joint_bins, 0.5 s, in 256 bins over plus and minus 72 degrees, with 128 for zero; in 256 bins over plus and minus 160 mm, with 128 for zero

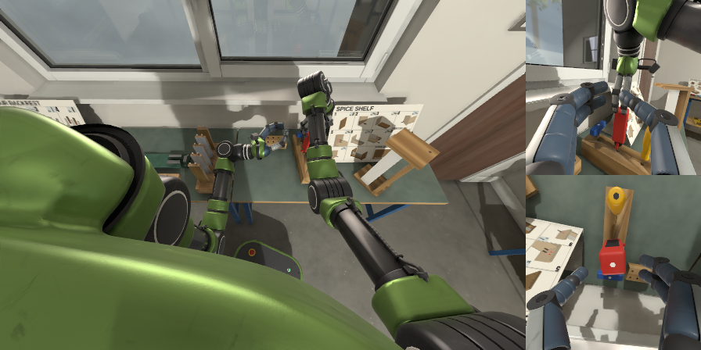R joints -29 46 71 -40 -103 -116, 668 33 248, 0 1 -100, -66 75 1, 71, tips 0 -45 145, 12 43 146, -12 44 146. L joints 16 -5 110 100 -86 4, 561 144 311, 83 -50 24, -52 -86 -1, 16, tips 0 17 145, 12 -16 147, -12 -17 147. Torso joints 584. Base. Camera 93 27 831, 43 19 -88, 40 -92 0

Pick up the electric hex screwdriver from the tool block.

128 122 116 130 142 139 145 128 128 128 128 128 128 128 128 128 128 128 128 128 128 128 33 128 128 128 128 128 128 128 128 128 128 128 128 128
